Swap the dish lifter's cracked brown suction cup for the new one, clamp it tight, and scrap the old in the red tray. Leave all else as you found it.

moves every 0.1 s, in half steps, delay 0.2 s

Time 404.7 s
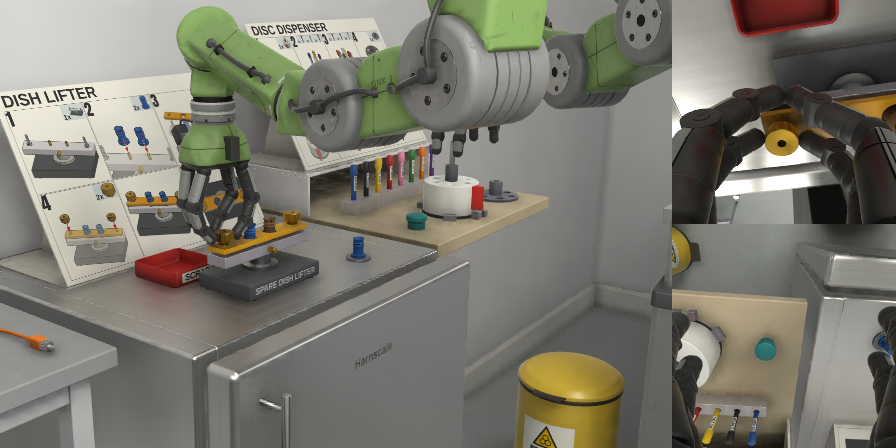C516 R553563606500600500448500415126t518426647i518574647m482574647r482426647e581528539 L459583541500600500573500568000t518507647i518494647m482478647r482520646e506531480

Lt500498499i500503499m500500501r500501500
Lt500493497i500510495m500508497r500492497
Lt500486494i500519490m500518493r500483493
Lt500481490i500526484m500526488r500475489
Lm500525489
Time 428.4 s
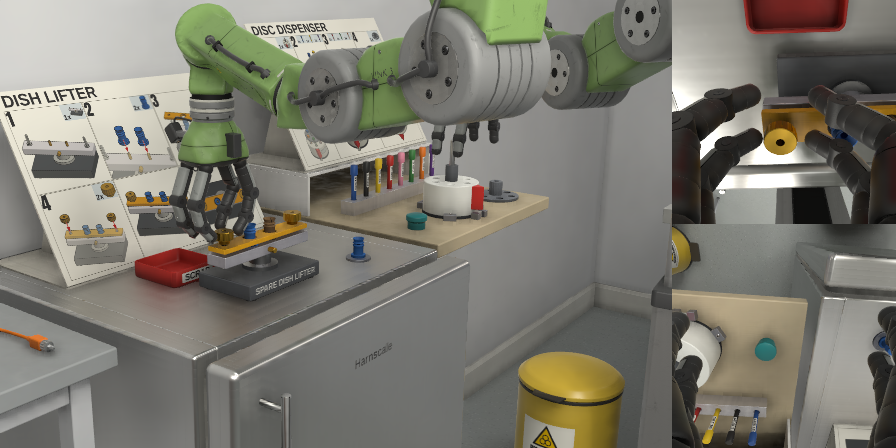C516 R553563606500600500448500415126t518426647i518574647m482574647r482426647e581528540 L459582541500600500572500570032t518524647i518476647m482476647r482525646e506529480

hold
Lt500497500i500502500m500502500r500498500
Lt500494500i500505500m500505500r500495500
Lm500505500
Lt500494500i500505500m500505500r500495500
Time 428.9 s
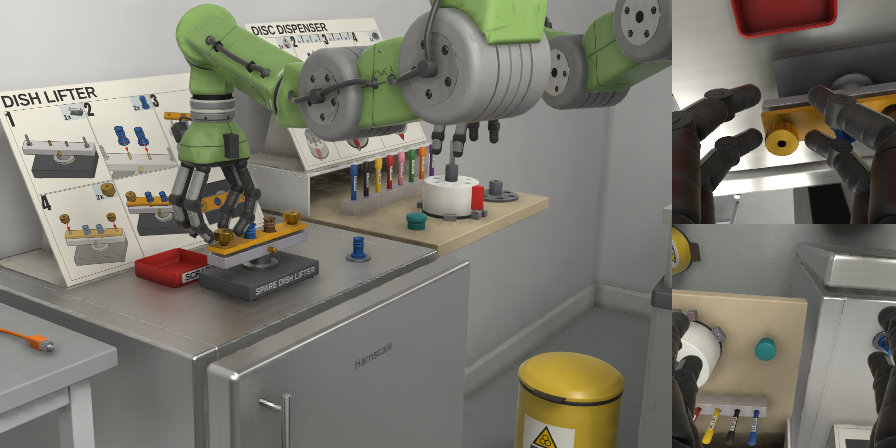C516 R553563606500600500448500415126t518426647i518574647m482574647r482426647e581528540 L459582541500600500573500568030t518523647i518477647m482477647r482524646e506529480

Lt500495500i500505500m500501500r500495500
Lt500495500i500505500r500495500
Lt500495500i500505500r500501500
Lt500495500i500505500r500501500
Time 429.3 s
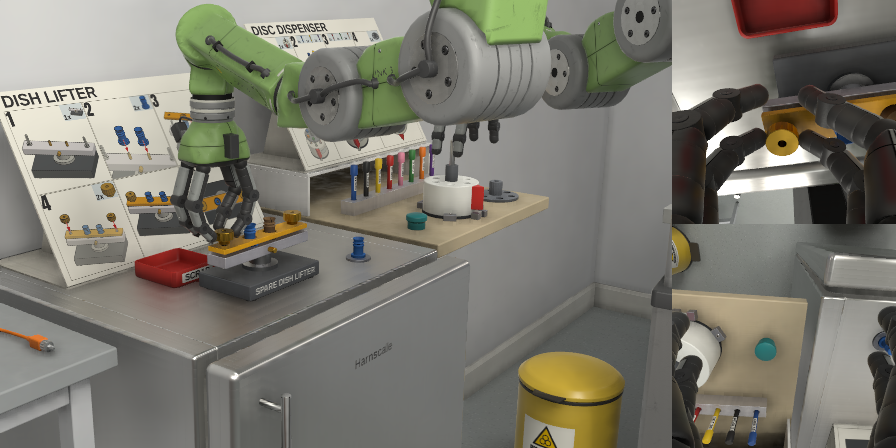C516 R553563606500600500448500415126t518426647i518574647m482574647r482426647e581528540 L459582541500600500573500568017t518515647i518483647m482479647r482519647e506529480

Lt500495500i500505500
Lt500495500i500505500
Lt500495500i500505500
Lt500496500i500505500
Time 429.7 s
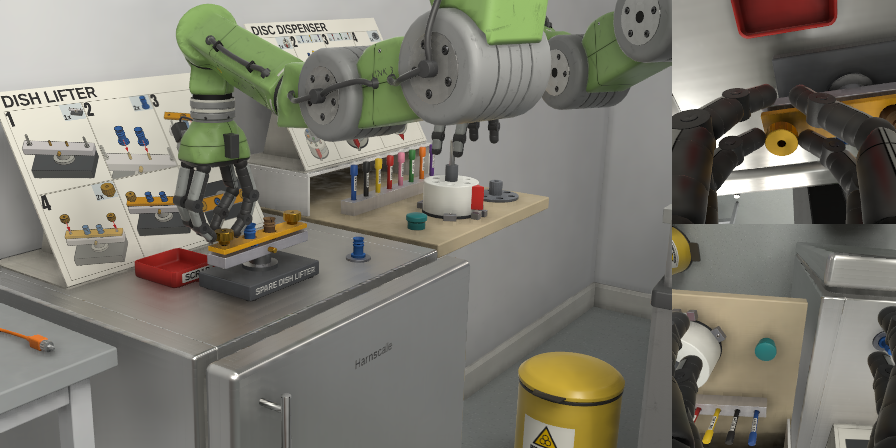C516 R553563606500600500448500415126t518426647i518574647m482574647r482426647e581528540 L459582541500600500573500568005t518509647i518488647m482479647r482519647e506529480

Li500505500
Lt500496498i500505497m500507498r500494498
Lt500490495i500514493m500516495r500485495
Lt500484491i500522487m500525490r500476490
